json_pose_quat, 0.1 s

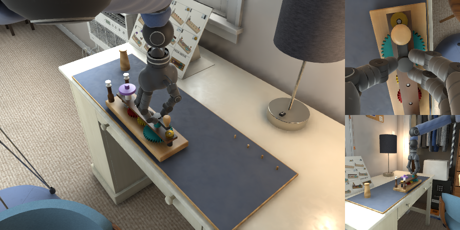R 659 -333 121, -3 2 -100, -100 1 4, 14, tips 0 -18 175, 15 18 177, -15 19 177. Base. Camera 402 -949 701, 33 67 -66, 89 -45 -1
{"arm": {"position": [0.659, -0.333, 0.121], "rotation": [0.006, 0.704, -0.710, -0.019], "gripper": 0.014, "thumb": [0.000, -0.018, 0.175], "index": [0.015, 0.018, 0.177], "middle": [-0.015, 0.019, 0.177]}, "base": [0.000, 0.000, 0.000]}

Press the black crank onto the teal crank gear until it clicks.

{"arm": {"position": [0.659, -0.332, 0.118], "rotation": [0.005, 0.704, -0.710, -0.019], "gripper": 0.000, "thumb": [0.000, -0.006, 0.170], "index": [0.015, 0.009, 0.174], "middle": [-0.015, 0.008, 0.173]}}
